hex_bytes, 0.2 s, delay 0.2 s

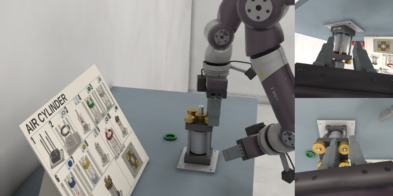R 174 492 1170, -1 100 -1, -3 -1 -100, 25. L 222 545 1084, -44 57 69, -85 0 -53, 42. Base. Camera 633, 0 35 94, 100 -1 0

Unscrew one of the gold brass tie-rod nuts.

7F68347FE7FC7FAD74A168008008008008008008E9800800800
